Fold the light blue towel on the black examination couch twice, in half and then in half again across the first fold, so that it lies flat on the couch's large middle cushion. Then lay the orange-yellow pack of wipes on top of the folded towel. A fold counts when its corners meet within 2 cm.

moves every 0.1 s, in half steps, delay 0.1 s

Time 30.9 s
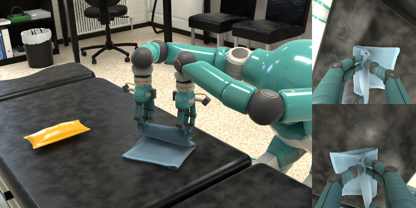C524 R482653555497600499546502589002t500488645i512508646m488508646e495611627 L516654538498600501454500411002t500510645i512490646m488491646e566610483

R499500498 L499500498
R495502488 L495504488
R488508478501500498500 L488508478499500498500
R482516468501500496500 L482516468
R480524461501500496500 L479524463499500498500
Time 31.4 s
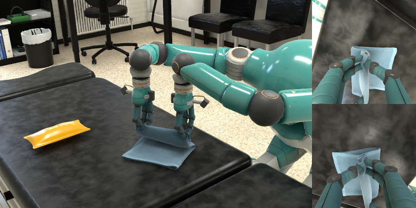C524 R479655550499600499546501589002t500488645i512508646m488508646e493613622 L514656533499600500454500411002t500510645i512490646m488491646e566611482

R484530468 L484532468
R489534480 L489534480
R495530490 L495530490
R498524493 L495522495
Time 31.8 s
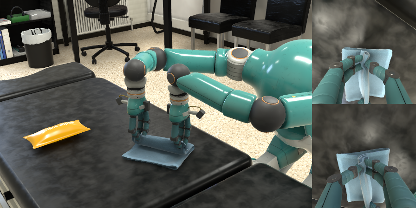C524 R477662545500600500546500589002t500488645i512508646m488508646e492617617 L511662528500600500454500411002t500510645i512490646m488491646e567614480

R499512498 L499512498
hold
hold
hold
hold
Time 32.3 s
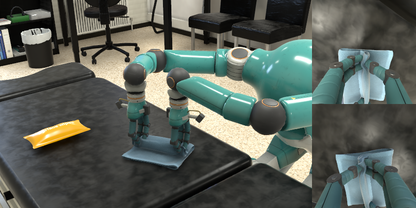C524 R477663545500600500546500589003t500488645i512508646m488508646e492617617 L511664528500600499454500411002t500510645i512490646m488491646e567615480

Rt500521489i500485493m500485493 Lt500478488i500516492m500516492
Rt500506495i500499497m500499497 Lt500494495i500503497m500503497
Rt500489500i500514500m500514500 Lt500513500i500487500m500487500
Rt500483501i500520501m500520501 Lt500519500i500482500m500482500
Rt500481501i500521501m500521501 Lt500521501i500481501m500480501
Rt500488501i500513501m500513501 Li500489501m500488501
Rt500496500i500505500m500505500 Lt500505500i500496500m500495500
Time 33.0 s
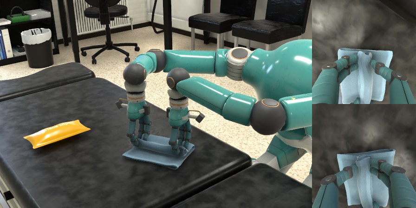C524 R477663545500600500546500589038t500472645i512527646m488527646e492617617 L511664528500600499454500411038t500528645i512473646m488474647e567615480

Ri500499500m500499500 Lt500499500m500499500
R496500493t500501500i500499500m500499500 L495500495t500499500i500501500m500501500
R490500483t500501500 L490498483t500495499i500504499m500504499
R485502471 L484498470t500492498i500507499m500508499
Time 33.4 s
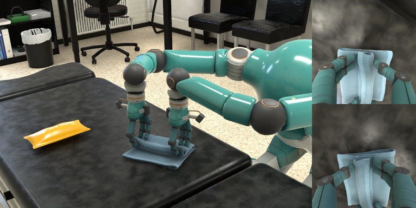C524 R476663544500600500547500589041t500470645i512528646m488528647e492618615 L511664527500600499454500411041t500530645i512472646m488471647e567615480

R480500461500498500500e496498457 L478498460t500492498i500507499
R477500456 L475500455502502501500t500495499
R476500454500500500500 L475498455t500498500
R477494456 L477492458500500500500t500506502i500494501m500494501
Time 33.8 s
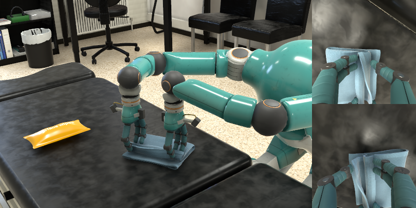C524 R472663535500600500546500589041t500471645i512528646m488528647e491618604 L506664518500600500453500412027t500522644i512479646m488478646e568615478

R479484459 L476482460t500507502
R481470465 L481470465
R486454475 L488456476
R492452485 L494456486
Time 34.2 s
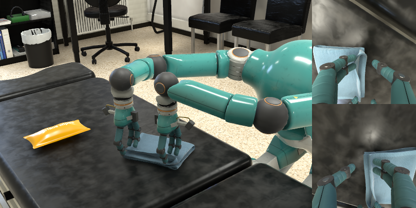C524 R467659527501600500546500589041t500471645i512528646m488528647e492615594 L502659510500600500454500411038t500529646i512473646m488473647e568611478

R496464493 L495468495
R499482496 L497484497
L499494498
hold
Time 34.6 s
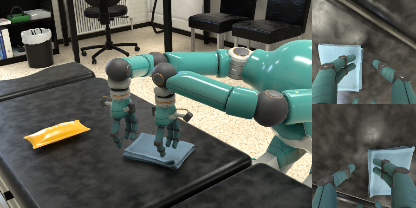C524 R467652525500600500546500589041t500471645i512528646m488528647e493613592 L501653509500600500454500411039t500529646i512473647m488473647e568609479

hold
R490498507499510502500t500496500i500504500m500504500 L509496492
R477494516497522503500t500487500i500513500m500513500 L518492480499500502500
R463490529494536507500t500479500i500521500m500521500 L533486464498500506500
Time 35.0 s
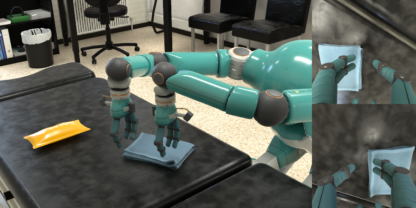C524 R465652526499600499550501586044t500469645i512530646m488530647e493613594 L502652507500600500454500411039t500529646i512473647m488473647e569608476

R450486538491548508500t500474500i500526500m500526500e499490541 L545482451496500505500
R444484542488556507500t500473500i500528500m500528500e498488543 L551482444496500505500
R441484546488558507500t500472499i500524500m500524500 L551480444498500506500
R442486544488558507500t500481499 L551480444498500506500
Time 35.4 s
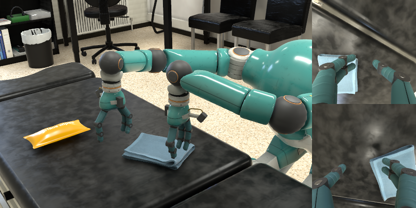C524 R454649535493600493578510561102t500440646i512559647m488559647e492611602 L512648497495600498454496412039t500529646i512473647m488473647e580607461

R442486544486558506500t500491499i500511499m500511499 L549482445496500505500e558474444
R441488546484558506500t500497500 L548482447496500505500e559474448
R441492546482556503500 L545480451496500505500e554486455
R440496543480556503500 L542484454498500506500e551494460
